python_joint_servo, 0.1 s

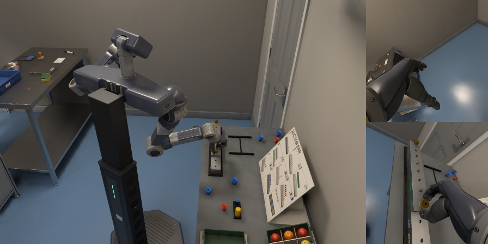R joints -84 24 131 123 11 -83 -52, 352 -302 933, 0 0 -100, 100 -2 0, 33, tips 15 23 124, 24 70 126, 6 71 126, -10 40 66, -21 39 60. L joints 84 76 -60 109 56 -98 43, 426 449 1185, 0 0 -100, -82 -57 0, 96, tips 15 12 123, 21 -106 124, 4 -106 125, -13 -107 122, -28 -104 102. Torso joints 690. Base. Camera -813 -926 2023, 67 49 -56, 58 -81 -2
right.servo_j([-1.460, 0.412, 2.290, 2.142, 0.193, -1.442, -0.901])
right.gripper.move(0.033)
right.move_thumb(0.015, 0.023, 0.124)
right.move_index(0.024, 0.070, 0.126)
right.move_middle(0.006, 0.071, 0.126)
right.move_ring(-0.010, 0.040, 0.066)
right.move_little(-0.021, 0.039, 0.060)
left.servo_j([1.473, 1.329, -1.041, 1.896, 0.980, -1.703, 0.757])
left.gripper.move(0.096)
left.move_thumb(0.015, 0.012, 0.123)
left.move_index(0.021, -0.106, 0.124)
left.move_middle(0.004, -0.106, 0.125)
left.move_ring(-0.013, -0.107, 0.122)
left.move_little(-0.028, -0.104, 0.102)
torso.move(0.690)
base.move(0.000, 0.000, 0.000)

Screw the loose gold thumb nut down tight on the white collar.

right.servo_j([-1.455, 0.412, 2.292, 2.139, 0.197, -1.447, -0.901])
right.move_middle(0.007, 0.072, 0.126)
left.servo_j([1.474, 1.329, -1.041, 1.897, 0.979, -1.704, 0.758])
